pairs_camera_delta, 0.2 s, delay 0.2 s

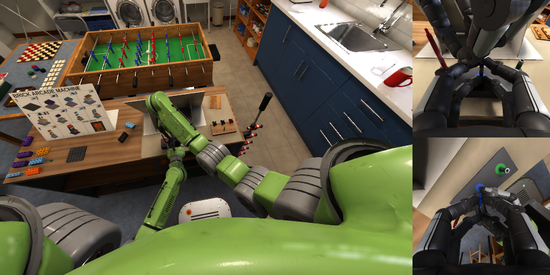R -189 -11 765, 0 50 87, 86 45 -26, 1, tips 19 -9 146, 18 8 146, -18 5 146, -18 -6 145. L -180 15 816, -18 -64 75, 98 -16 10, 4, tips 19 11 146, 18 -9 146, -18 -5 146, -18 8 146. Base. Camera 1548, 0 -49 -87

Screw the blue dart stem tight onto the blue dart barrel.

R: position x=-9 y=-13 z=+8 rotation rx=+0.1 ry=+28.4 rz=+49.6 grip=-1 thumb thumb_x=+0 thumb_y=+8 thumb_z=-4 index index_x=+0 index_y=-11 index_z=-5 middle middle_x=+0 middle_y=-10 middle_z=-4 ring ring_x=+0 ring_y=+9 ring_z=-4 | L: position x=+0 y=+0 z=+0 grip=-4 thumb thumb_x=+0 thumb_y=-4 thumb_z=-2 index index_x=+0 index_y=+6 index_z=-2 middle middle_x=+0 middle_y=+6 middle_z=-3 ring ring_x=+0 ring_y=-6 ring_z=-2 | base forward=+0 left=+0 turn_left=+0.0
